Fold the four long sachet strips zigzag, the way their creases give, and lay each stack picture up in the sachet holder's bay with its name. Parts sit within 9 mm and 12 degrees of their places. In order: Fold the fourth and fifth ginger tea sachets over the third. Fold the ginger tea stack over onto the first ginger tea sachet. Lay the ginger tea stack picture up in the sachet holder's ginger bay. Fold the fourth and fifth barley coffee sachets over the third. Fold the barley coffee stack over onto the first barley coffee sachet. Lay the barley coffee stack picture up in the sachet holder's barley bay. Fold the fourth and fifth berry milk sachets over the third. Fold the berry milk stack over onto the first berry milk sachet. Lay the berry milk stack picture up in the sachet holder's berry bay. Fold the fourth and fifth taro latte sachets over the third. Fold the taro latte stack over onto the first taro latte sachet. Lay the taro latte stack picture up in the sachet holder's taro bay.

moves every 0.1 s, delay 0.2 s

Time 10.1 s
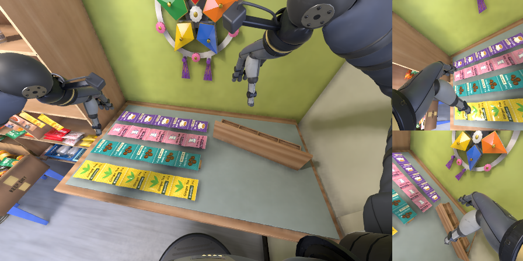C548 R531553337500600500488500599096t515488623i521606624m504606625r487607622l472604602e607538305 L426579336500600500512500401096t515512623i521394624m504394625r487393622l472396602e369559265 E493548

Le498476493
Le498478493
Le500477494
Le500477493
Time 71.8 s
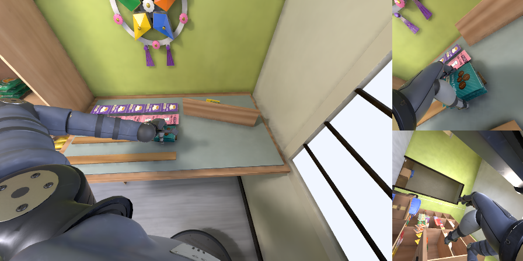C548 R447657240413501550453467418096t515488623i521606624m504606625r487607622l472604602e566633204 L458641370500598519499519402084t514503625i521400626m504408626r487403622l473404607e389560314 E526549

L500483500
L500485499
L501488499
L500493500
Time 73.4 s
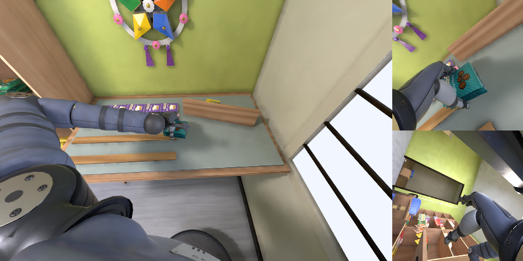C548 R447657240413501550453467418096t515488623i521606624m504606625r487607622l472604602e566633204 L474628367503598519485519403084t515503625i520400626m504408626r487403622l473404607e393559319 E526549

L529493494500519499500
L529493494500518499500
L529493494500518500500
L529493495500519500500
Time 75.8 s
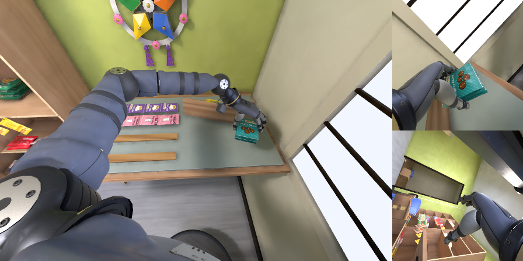C548 R447657240413501550452467418096t515488623i521606624m504606625r487607622l472604602e566633204 L555610351518598494406519529084t515503625i521400626m504408626r487404622l473404607e446556343 E526549

L532493493501503500500
L521494496
L511497498
L504498499
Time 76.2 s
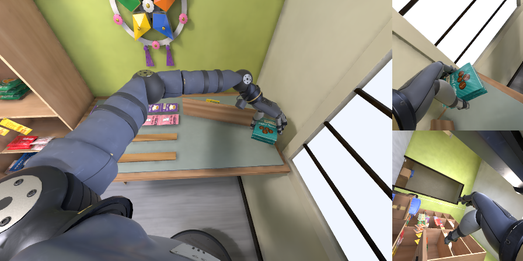C548 R447657240413500550453467418096t515488623i521606624m504606625r487607622l472604602e565633204 L570607347518598492410519539084t515503625i521400626m504408626r487404622l473404607e464557342 E526549

Lt504462498i498521503m500503500
L500499500
hold
hold
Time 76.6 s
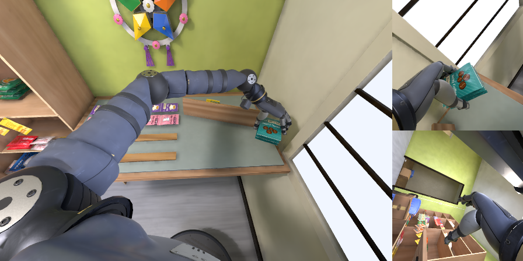C548 R447657240413501550453467418096t515488623i521606624m504606625r487607622l472604602e566633204 L573606347518598492410519539084t515503625i521400626m504408626r487404622l473404607e468557341 E526549

B507500503
B519500508
B533500512
B544500515
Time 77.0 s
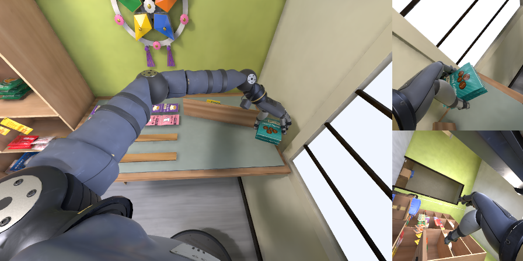C548 R447657241413500550452467418096t515488623i521606624m504606625r487607622l472604602e565633204 L573606347518598493410519539084t516503625i520400626m504408626r487404622l473404607e468557342 E526549

B553501519
B559501523
B562501523
B561501523
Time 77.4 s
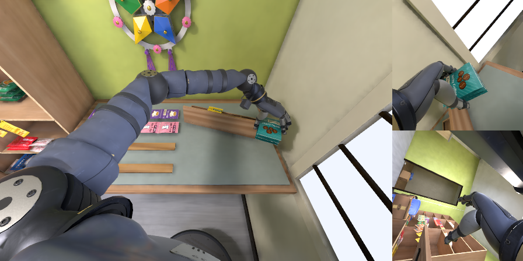C548 R447657240414500550452467418096t515488623i521606624m504606625r487607622l472604602e565633204 L572606347518598493410519539084t516503625i520400626m504408626r487404622l473404607e467557341 E526549

Lt502462498 B556501523
B549501520
B540501516
B528500511
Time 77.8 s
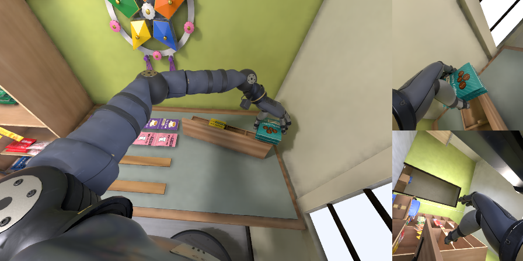C548 R447657240413501550453467418096t515488623i521606624m504606625r487607622l472604602e564633200 L572607347518598492410519539084t515503625i520400626m504408626r487404622l473404607e467557338 E526549

B514500505
hold
hold
hold
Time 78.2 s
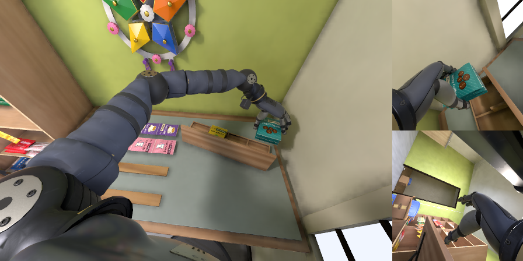C548 R447657240413501550453467418096t515488623i521606624m504606625r487607622l472604602e565633203 L572607347518598492410520539084t515503625i520400626m504408626r487404622l473404607e467557340 E526549

hold
hold
hold
L500499499
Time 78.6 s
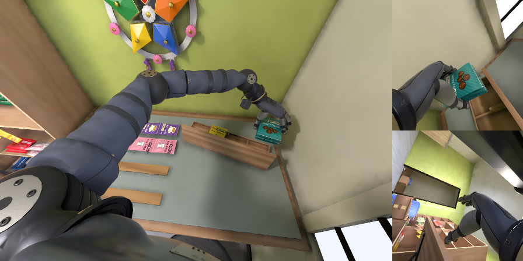C548 R447657240413501550453467418096t515488623i521606624m504606625r487607622l472604602e565633204 L573606347518598493410519539084t515503625i520400626m504408626r487404622l473404607e468557341 E526549

hold
hold
hold
L500503500
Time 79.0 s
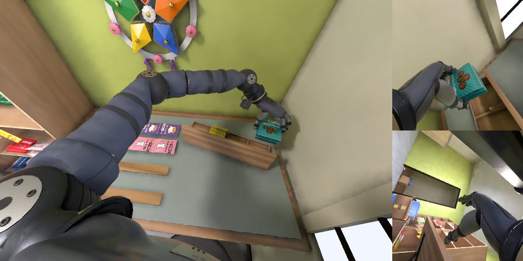C548 R447657240413500550453467418096t515488623i521606624m504606625r487607622l472604602e566633204 L573606347518598493410519539084t515503625i520400626m504408626r487404622l473404607e468557342 E526549

L500506499
L500512498t501462498i500521503
L500518499
L499523499
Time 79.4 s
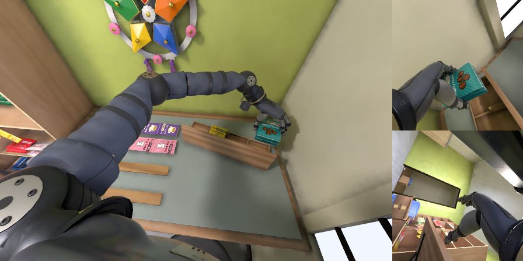C548 R447657240413501550453467418096t515488623i521606624m504606625r487607622l472604602e566633204 L573608347518598493410519539084t515503625i520400626m504408626r487404622l473404607e468558341 E526549

L499527498
L500529497500501500500e503515497
L500529498t504462499e505513497
L500528499501500502500
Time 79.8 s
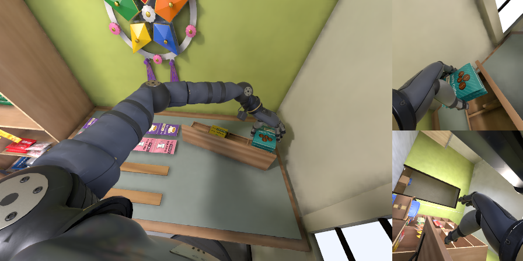C548 R447657240413501550453467418096t515488623i521606624m504606625r487607622l472604602e566633204 L572618346518598492410519539084t513503624i521401626m504408626r487404622l473404607e468564340 E526549

L501527499502500503500
L500525499502500504500
L500521499502500504500
L500514499
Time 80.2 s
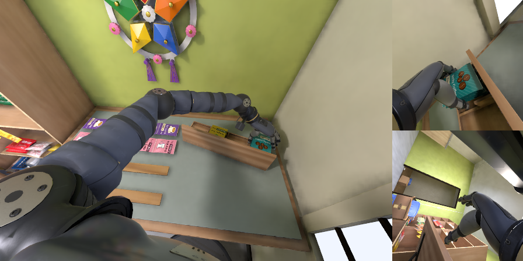C548 R447657240413501550453467418096t515488623i521606624m504606625r487607622l472604602e566633204 L573632346515599494410516540084t514503624i521401626m504408626r487404622l473404607e471569339 E526549

L500508500t505462499i498520503
L500503500
hold
hold
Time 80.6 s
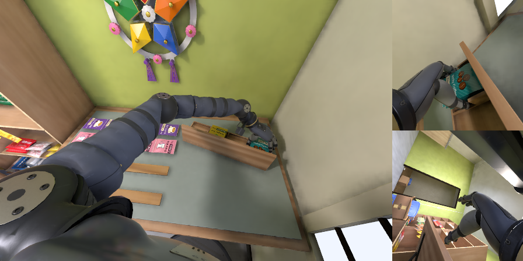C548 R447657240413501550453467418096t515488623i521606624m504606625r487607622l472604602e566633204 L572638346512599495409513540084t515503625i521401626m504408626r487404622l473404607e473572338 E526549

Lt502481501i499509502m500501500
Lt499500500i500499500m500499500l500499500
Lt499502500i500498499m500498500r500498500l500499499
Lt499503500i500497499m500497500r500497500l500497499
Lt500502500i500496499m500496500r500496500l500496498
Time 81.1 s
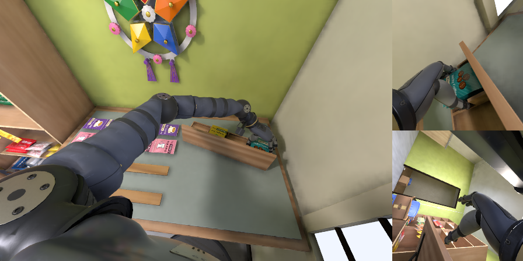C548 R447657240413501550453467418096t515488623i521606624m504606625r487607622l472604602e566633204 L572638346512599495409513540086t515505624i521400626m504408626r487403622l473404607e473572337 E526549

Li500496499m500496500r500496500
Lt501502500m500492500r500496500l500496498
Li500501500l499497499
Lm500496499
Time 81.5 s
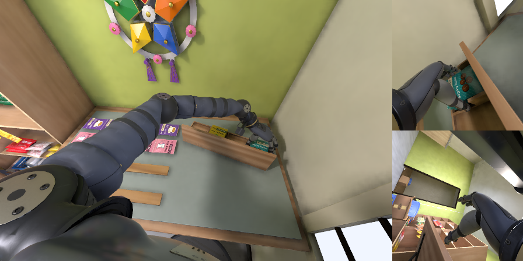C548 R447657240413501550453467418096t515488623i521606624m504606625r487607622l472604602e566633204 L572638346512599495409513540093t515508624i521397625m504403626r487399622l473400605e473572338 E526549

Lm500499499
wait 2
L500496500t500502499i500497499m500497500r500497500l500497498
L500490500
L500480500
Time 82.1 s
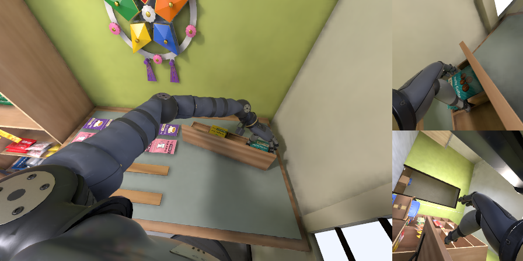C548 R447657240413501550453467418096t515488623i521606624m504606625r487607622l472604602e566633204 L572638346512599495409513540096t515509624i521398625m504398625r487397622l472399604e473572338 E526549

L500471500e495480505
L497462500500499501500e493472507
L492457501500497501500e487470508
L485460501499493500500e476470508
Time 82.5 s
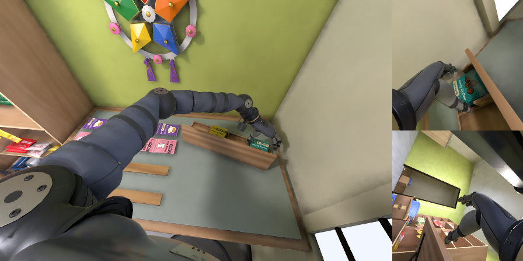C548 R447657240413501550453467418096t515488623i521606624m504606625r487607622l472604602e566633204 L572630346512599495409513540096t515511623i521395624m504395625r487394622l473399604e472567339 E526549

L477465502499489500500e469470508
L470474502499486501500
L467483502499484501500
L465490502499482501500
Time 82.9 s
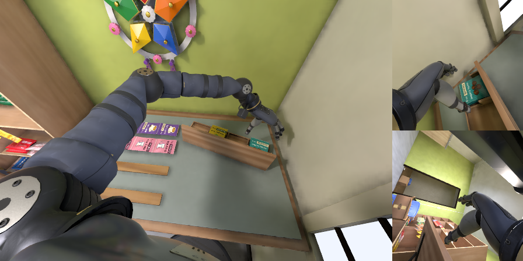C548 R447657240413500550453467418096t515488623i521606624m504606625r487607622l472604602e565633204 L566612346512599496405513530096t515511623i521395624m504395625r487394622l473399604e462554342 E526549

L464496502499481501500
L464499502498482501500e469470494
L463501502498482502500e474470492
L463501502498481502500e472477491
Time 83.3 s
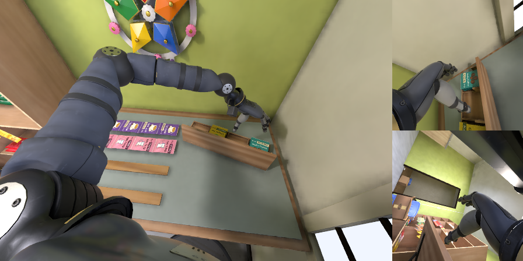C548 R447657240413501550453467418096t515488623i521606624m504606625r487607622l472604602e566633204 L551607347512599499401512504096t515511623i521395624m504395625r487394622l473399604e445541342 E526549

L463502502499481501500e469494492
L464501502499482501500
L464501502499481501500
L464501503499481501500
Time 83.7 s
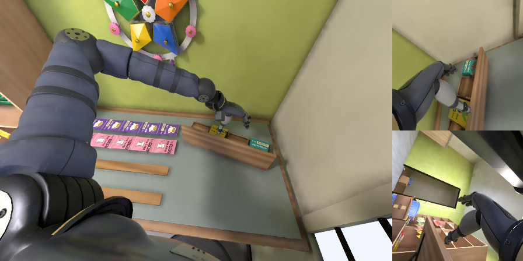C548 R447657240413500550453467418096t515488623i521606624m504606625r487607622l472604602e565633204 L534608349511599499403510476096t515511623i521395624m504395625r487394622l473399604e432533339 E526549

L464501503498481501500
L464502502498482502500l499498499
L464502502499482502500
L464501502499482502500
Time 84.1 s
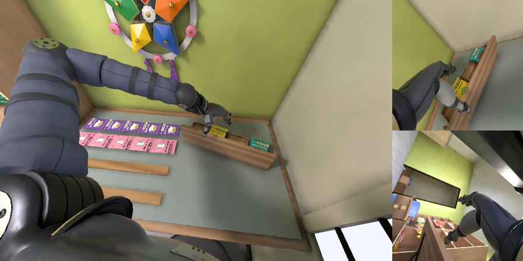C548 R447657240413501550453467418096t515488623i521606624m504606625r487607622l472604602e566633204 L519608350510600500414509449096t515511623i521395624m504395625r487394622l473398604e416537334 E526549

L463501502499481501500e475505484
L464501502499481501500
L464502502499482502500
L464502503499482502500
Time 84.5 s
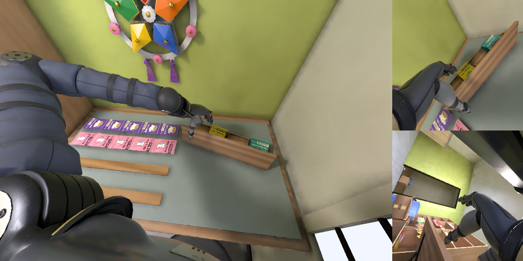C548 R447657240413501550453467418096t515488623i521606624m504606625r487607622l472604602e566633204 L502609351508600501432506427096t515511623i521395624m504395625r487394622l472397603e404540327 E526549

L464503503499482501500
L464506502499482501500
L465510502499482502500
L467516503499482502500
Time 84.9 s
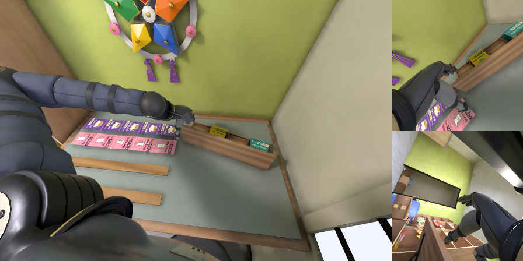C548 R447657240413501550453467418096t515488623i521606624m504606625r487607622l472604602e565633204 L486610352506600502455505411096t515511623i521395624m504395625r487394622l472397603e393545319 E526549

L470523502499484501500
L475531502499488501500
Re500501500 L482536501499491501500e499513499
L489536500499494501500
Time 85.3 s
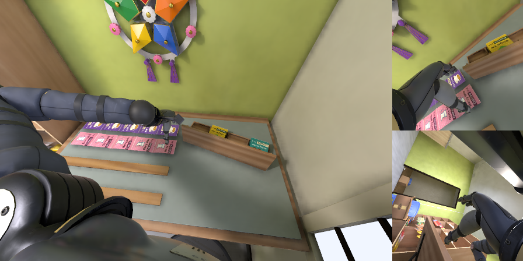C548 R447657240413501550453467418096t515488623i521606624m504606625r487607622l472604602e565633204 L471617353505600502479503402096t515511623i521395624m504395625r487394622l472397603e387550313 E526549

L495532500
L499522501
L500513500
L500506499
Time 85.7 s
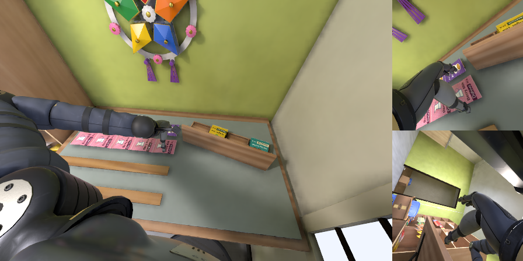C548 R447657240413501550452467418096t515488623i521606624m504606625r487607622l472604602e566633204 L466632353503600501489501401096t515511623i521395624m504395625r487394622l472397603e387554313 E526549

hold
hold
hold
hold
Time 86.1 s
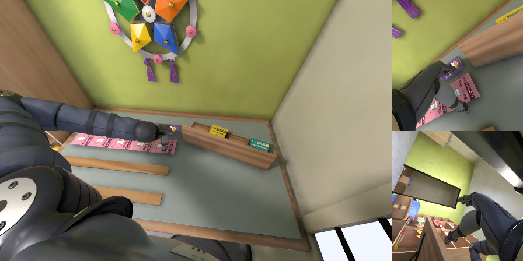C548 R447657240413501550453467418096t515488623i521606624m504606625r487607622l472604602e566633204 L466636353503600501489501401096t515511623i521395624m504395625r487394622l472397603e388554315 E526549

L500503501
L500508501
L501516500
L501521500
L500517501
L500511501
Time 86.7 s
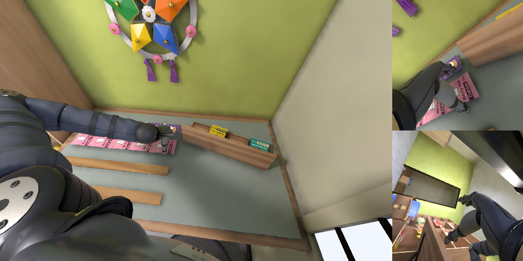C548 R447657240413501550453467418096t515488623i521606624m504606625r487607622l472604602e566633204 L466639354503600501488501401096t515511623i521395624m504395625r487394622l472397603e390555316 E526549

L500506500
hold
hold
Lt500487501i500505501m500509500r500508500l500506503
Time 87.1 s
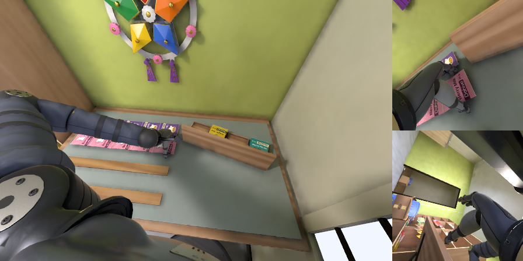C548 R447657240413501550453467418096t515488623i521606624m504606625r487607622l472604602e566633204 L466645354503600501488501401096t515511623i521395624m504395625r487394622l472397603e392557318 E526549

Lt500485501i500508501m500512500r500512500l500509505
Lt500492501i500511501m500512500r500512500l500510505
Lt500497500i500505500m500501500r500505500l500503501
Lt500492501m500500501r501500500l500501500
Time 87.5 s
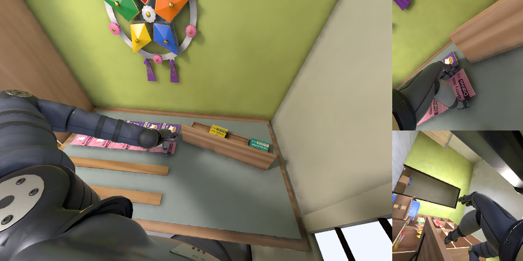C548 R447657240413501550453467418096t515488623i521606624m504606625r487607622l472604602e566633204 L466645354503600501489502401082t515499624i521402625m504403625r487403622l472404607e392557318 E526549

Lt500484501i500502501m500501501r501500500
Lt501482500i500505501m500503500r500501500
Lt500485500i500508502r500503500
Lm500504500l499497499
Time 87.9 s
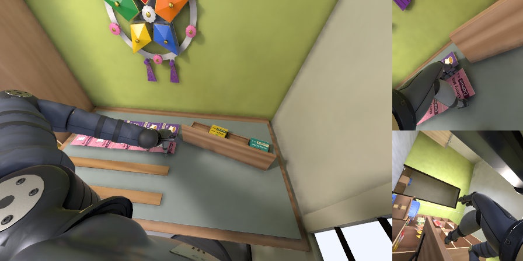C548 R447657240413500550453467418096t515488623i521606624m504606625r487607622l472604602e566633204 L466645354503600501488502401079t515497625i521403625m504404625r488404621l473410609e392557318 E526549

hold
Li500508501r500504501
hold
hold
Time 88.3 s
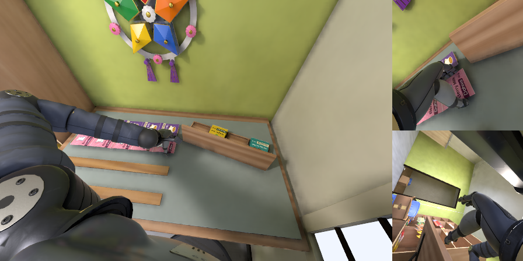C548 R447657240413501550453467418096t515488623i521606624m504606625r487607622l472604602e566633204 L466645354503600501488501401078t515496625i521404626m504404625r487404621l473409608e392557318 E526549

L499491500
L499481501t500485500r500502500
L497473501
L494470500
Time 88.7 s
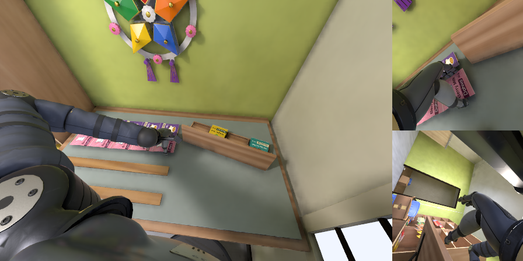C548 R447657240413501550453467418096t515488623i521606624m504606625r487607622l472604602e565633204 L466642354503600501488501401078t515497625i521404626m504404625r487404622l473408608e391557317 E526549

L489468501
L484466502
L475465503
L467467504
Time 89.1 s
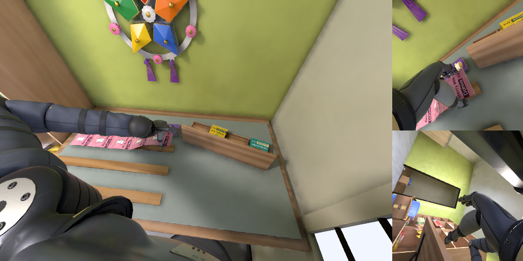C548 R447657240413500550453467418096t515488623i521606624m504606625r487607622l472604602e565633204 L462629354503600501489501401078t515496625i521404626m504404625r487404622l472408608e385554310 E526549

L459473504
L453481505
L450494506
L450506506e490506460
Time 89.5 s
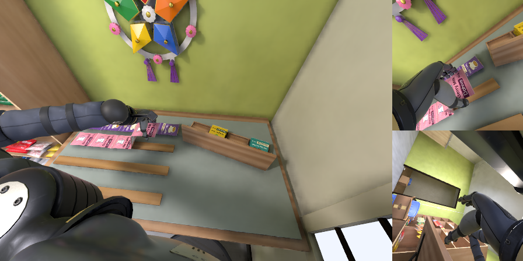C548 R447657240413501550453467418096t515488623i521606624m504606625r487607622l472604602e566633204 L446616356504600501489501401078t516497625i521404626m504404625r487404622l472408608e374555292 E526549

L454516506e494506469
L460524505
L468529503
L475531502
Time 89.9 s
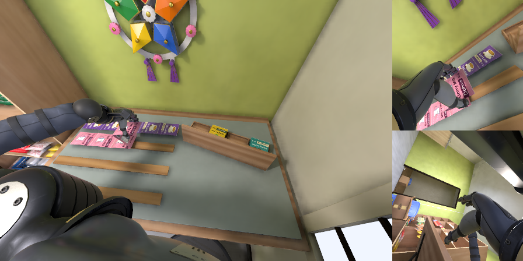C548 R447657240413501550453467418096t515488623i521606624m504606625r487607622l472604602e566633204 L426620359504600501489501401078t516497625i521404626m504404625r487404622l472408608e370557274 E526549

L482530502
L488528502
L493525501
L496521500e501505505
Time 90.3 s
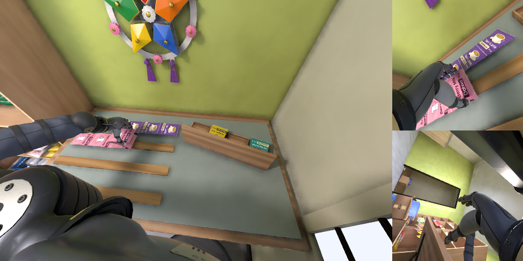C548 R447657240413501550452467418096t515488623i521606624m504606625r487607622l472604602e566633204 L415633360503600501488501401078t515497625i521404626m504404625r487404622l472408608e369556272 E526549

L498512499e501506502
Le500501500
L500500500
hold
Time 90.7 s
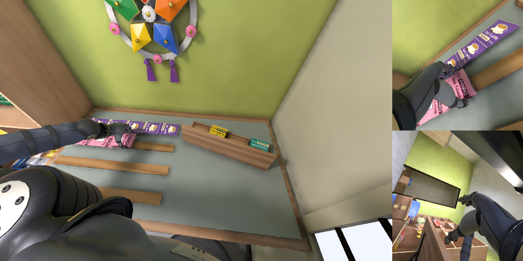C548 R447657240413501550453467418096t515488623i521606624m504606625r487607622l472604602e566633204 L414641360503600501488501401078t515497625i521404626m504404625r487404622l472408608e370558274 E526549

Lt500489500i500506501l500499500
L500499500t500496500i500502500m500501500r500501500
Lt500501500i500499500m500499500r500499500
L500498500t500502500i500498500m500497500r500497500l500498499
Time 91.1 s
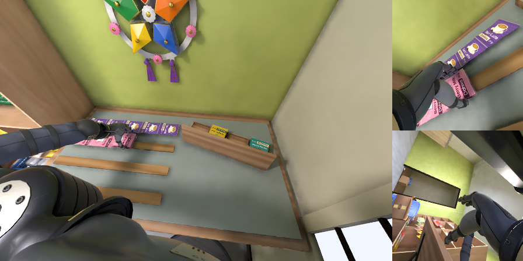C548 R447657240413501550453467418096t515488623i521606624m504606625r487607622l472604602e566633204 L414641360503600501489501401078t516497624i521404626m504404625r487404622l472408608e370557275 E526549

Lt500503500i500497500m500496500r500496500l500497499
L500502501t500504500i500496500m500496500r500495500l500496498
L500505502t500512499i500492498m500492500r500492500l499490495
L500508502501499500500i500495499m500495500r500495500l500492496
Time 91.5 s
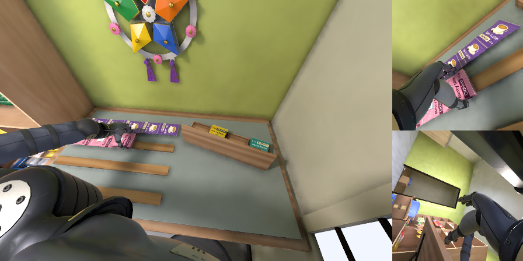C548 R447657240413501550453467418096t515488623i521606624m504606625r487607622l472604602e566633204 L414640360503600501489501401084t516500624i521401626m504401625r487401622l473406607e370557274 E526549

L500510502i500499500l499493497
L500509501500499500500l500496498e501498507
L500506500e501495507
hold
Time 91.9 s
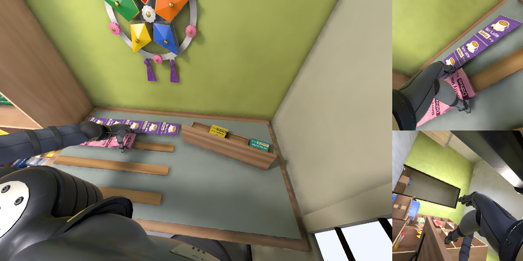C548 R447657240413501550453467418096t515488623i521606624m504606625r487607622l472604602e566633204 L414644361503600502490502401096t515511623i521396625m504395625r487394622l472397603e370558277 E526549

hold
hold
Lt500493501i500507500m500508500r500508500l500506503
Lt500489501i500511500m500512500r500512500l500509505
Lt500489501i500511500m500512500r500512500l500507503
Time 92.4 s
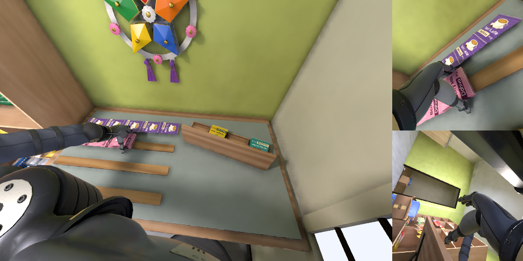C548 R447657240413501550453467418096t515488623i521606624m504606625r487607622l472604602e566633204 L414645361503600501490502401096t515511623i521397625m504395625r487395622l472396602e370557278 E526549

Lt500497500i500499500m501500500r500505500l500505502
Lt500494501i500500501m500498500r500502500
Lt500488502i500505501m500498500
Lt500486502m500502500
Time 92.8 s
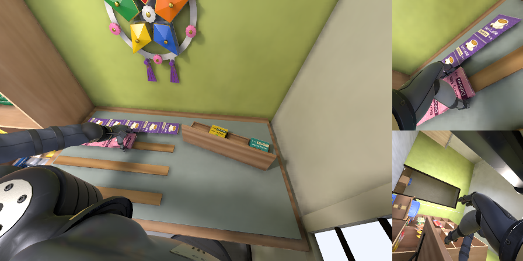C548 R447657240413501550453467418096t515488623i521606624m504606625r487607622l472604602e565633204 L414645361503600501490502401083t516502624i521405626m504405625r487406622l473405607e370557278 E526549

L500501500t500486501i500507501m500504500r501503500l500501501
Ll500502501
hold
Lr500503500l500499500
